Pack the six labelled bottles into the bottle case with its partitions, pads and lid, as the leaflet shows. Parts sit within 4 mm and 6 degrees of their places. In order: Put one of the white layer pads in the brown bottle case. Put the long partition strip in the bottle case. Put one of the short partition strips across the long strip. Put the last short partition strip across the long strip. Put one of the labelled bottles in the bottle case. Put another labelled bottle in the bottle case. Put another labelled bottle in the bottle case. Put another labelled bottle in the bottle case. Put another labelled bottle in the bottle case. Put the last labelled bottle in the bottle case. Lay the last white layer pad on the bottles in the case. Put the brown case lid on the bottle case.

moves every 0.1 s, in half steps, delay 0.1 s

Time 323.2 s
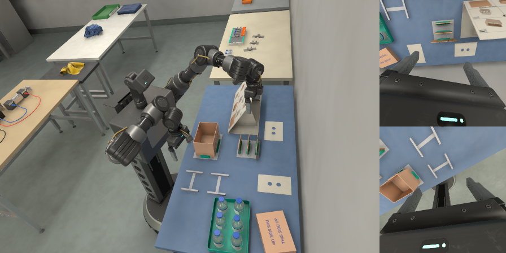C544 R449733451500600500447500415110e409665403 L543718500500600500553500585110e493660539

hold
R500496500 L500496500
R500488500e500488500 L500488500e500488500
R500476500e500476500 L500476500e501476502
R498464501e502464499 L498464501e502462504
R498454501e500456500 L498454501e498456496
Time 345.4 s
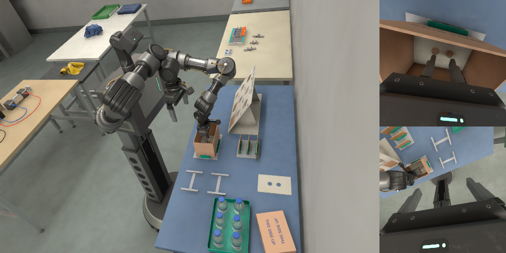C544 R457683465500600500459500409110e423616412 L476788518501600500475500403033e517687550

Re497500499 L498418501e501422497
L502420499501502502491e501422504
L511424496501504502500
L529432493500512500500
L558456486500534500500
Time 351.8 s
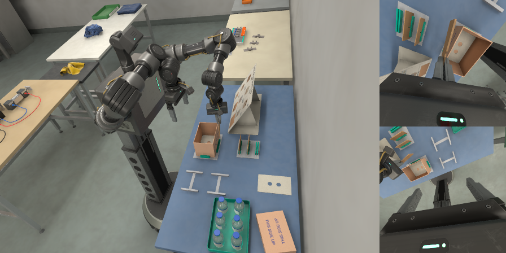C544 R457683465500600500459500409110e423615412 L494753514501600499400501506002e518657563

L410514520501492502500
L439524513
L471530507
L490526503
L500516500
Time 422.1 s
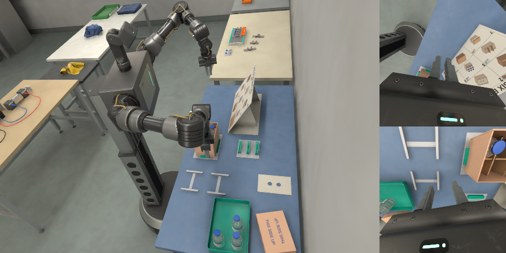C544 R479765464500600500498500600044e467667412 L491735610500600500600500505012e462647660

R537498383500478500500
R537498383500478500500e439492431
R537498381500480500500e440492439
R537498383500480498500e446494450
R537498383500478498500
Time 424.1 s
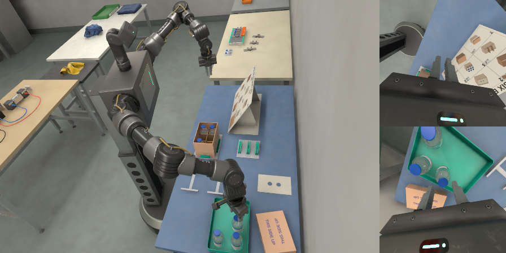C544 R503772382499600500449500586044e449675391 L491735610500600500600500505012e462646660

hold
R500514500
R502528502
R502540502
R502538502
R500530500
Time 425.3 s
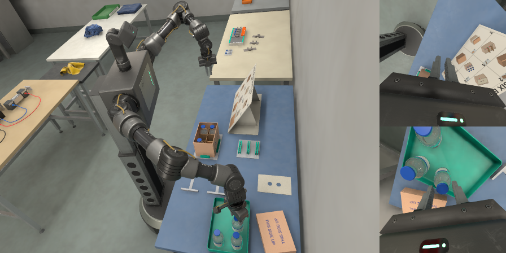C544 R503781383500600500449500586044e451681393 L491735610500600500600500505012e462646660

R500500500502500498460
R500500500500500500460
R500500500500500500470
hold
hold
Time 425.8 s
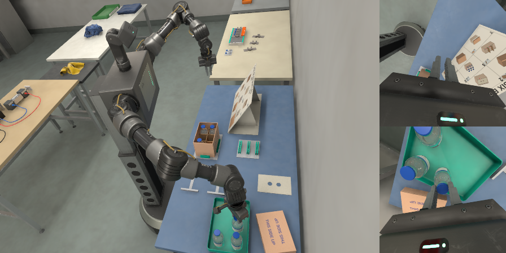C544 R504781383500600500449500586027e450681392 L491735610500600500600500505012e462646660

hold
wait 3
R500474500
R500448502
R498426512
R491424530500498502500
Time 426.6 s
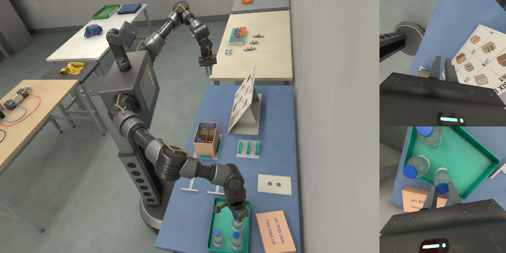C544 R504775383500600500449500586027e448676391 L491735610500600500600500505012e462646660

R486432559500490502500
R482446589500482500500
R477462609500476500500
R475470619500476500500
R475472621500476500500
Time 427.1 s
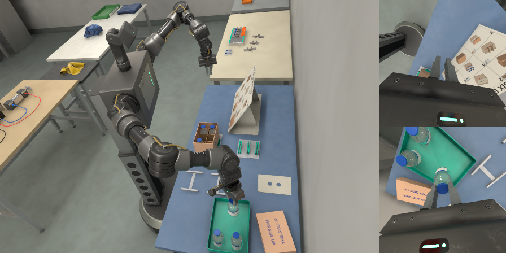C544 R501763398500600500441501581027e445669389 L491735610500600500600500505012e462646660

R475474621500478500500
R473474623502478502500
R471474627502476502500
R473474627502476502500
R475474623500476500500e548466552
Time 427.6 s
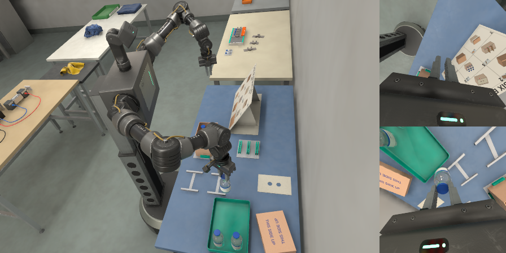C544 R494756429500600500426501567027e451665394 L491735610500600500600500505012e462646660

R475474623500476500500e551454562
R475474623500476500500e553456570
R473474625502478502500e555468574
R473476625502478502500e557476580
R473474625502476500500e554476588
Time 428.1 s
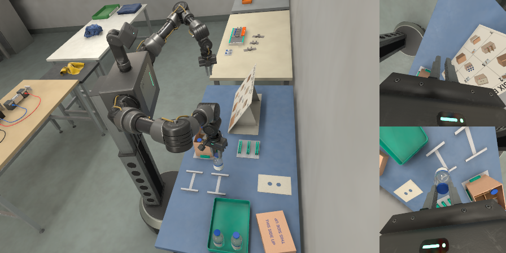C544 R489751455500600499415501553027e461658407 L491735610500600500600500505012e461647660

R475474625500476500500e552476596
R475472625500476500500e548476604
R477472625500478500500e544476608
R475474623502478500500e537478610
R475478617502478500500e530480607
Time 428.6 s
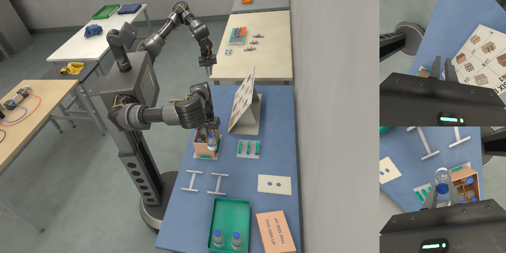C544 R483745487500600499406500535027e476651435 L491735610500600500600500505012e462647660

R480494591500482500500
R486510559500488500500
R493520526
R498522508
R500516498
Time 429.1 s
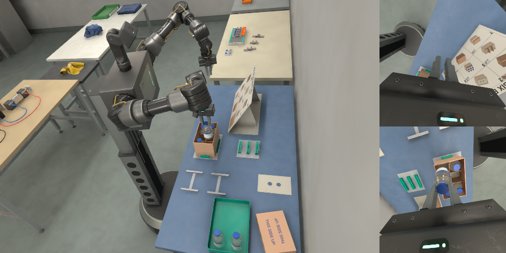C544 R479745504500600500403500524027e479651448 L491735611500600500600500505012e462647660

hold
hold
hold
R494504502496500498500
R492510504494500496500
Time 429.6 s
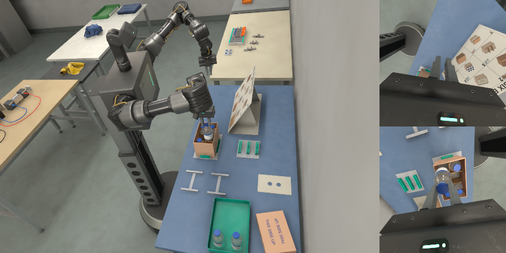C544 R479747504500600500403500524027e480653448 L491735610500600500600500505012e462647660

R490518504492500494500
R494522504
R496534500
R502544494
R504548490
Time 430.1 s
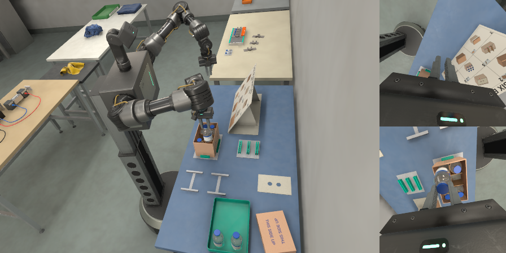C544 R478753504503600496403504524027e482658453 L491735611500600500600500505012e462647660

R504548490
R502542494
R500538496500500500500
R500534496504500502500
R502530496508500504500
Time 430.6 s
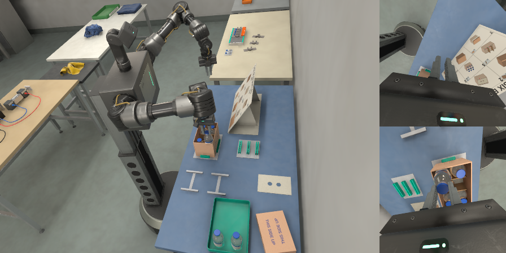C544 R479762503503600497403504524027e483665452 L491735610500600500600500505012e462647660

R502520496
R500508496504500502500
hold
hold
hold
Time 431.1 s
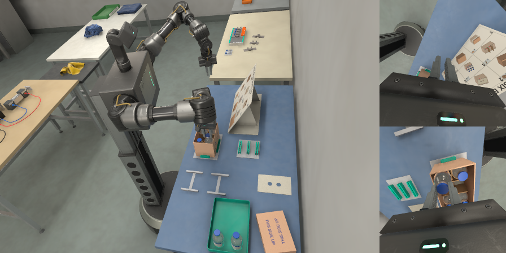C544 R479767502501600501403500524027e483670448 L491735610500600500600500505012e462647660

hold
R500520500
R500540500
R498554500e504538510
R500550500
